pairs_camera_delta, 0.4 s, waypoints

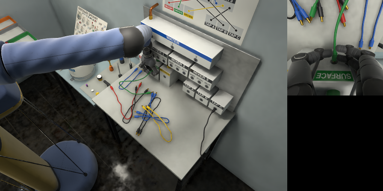R 49 -162 1469, 13 54 83, -69 -55 46, 7, tips 0 -17 159, 15 10 161, -15 15 161. Base. Camera 1961, -6 -60 -80

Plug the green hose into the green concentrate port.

position x=+6 y=-6 z=+2 rotation rx=+0.6 ry=+0.7 rz=-0.1 grip=-7 thumb thumb_x=+0 thumb_y=+9 thumb_z=-5 index index_x=+0 index_y=-8 index_z=-5 middle middle_x=+0 middle_y=-7 middle_z=-3 | base forward=+0 left=+0 turn_left=+0.0
